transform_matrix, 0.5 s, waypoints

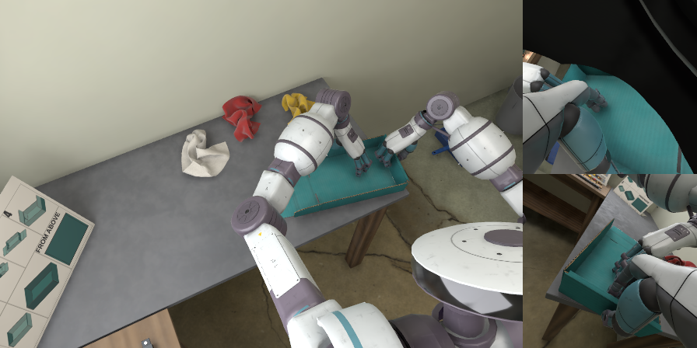R 685 -265 778, -1 -1 -100, 5 100 -1, 12, tips 22 45 151, 29 77 154, 6 78 154. L 744 -94 776, 17 14 -98, 72 65 22, 119, tips 21 21 148, 30 -137 150, 6 -137 150. Base. Camera 47 354 2007, 51 -12 -85, -29 -96 -4
right matrix: -0.999 0.048 -0.009 0.685 0.048 0.999 -0.008 -0.265 0.009 -0.008 -1.000 0.778; gripper: 0.012; thumb: 0.022 0.045 0.151; index: 0.029 0.077 0.154; middle: 0.006 0.078 0.154
left matrix: -0.668 0.725 0.168 0.744 0.744 0.653 0.141 -0.094 -0.007 0.219 -0.976 0.776; gripper: 0.119; thumb: 0.021 0.021 0.148; index: 0.030 -0.137 0.150; middle: 0.006 -0.137 0.150
base: 0.000 0.000 0.000

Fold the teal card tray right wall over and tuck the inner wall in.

right matrix: -0.999 0.048 -0.010 0.686 0.048 0.999 -0.007 -0.269 0.010 -0.008 -1.000 0.774; gripper: 0.000; thumb: 0.023 0.061 0.147; index: 0.030 0.065 0.151; middle: 0.006 0.071 0.152
left matrix: -0.680 0.709 0.187 0.745 0.734 0.658 0.169 -0.092 -0.003 0.252 -0.968 0.768; thumb: 0.025 0.019 0.149; index: 0.030 -0.136 0.150; middle: 0.005 -0.132 0.152
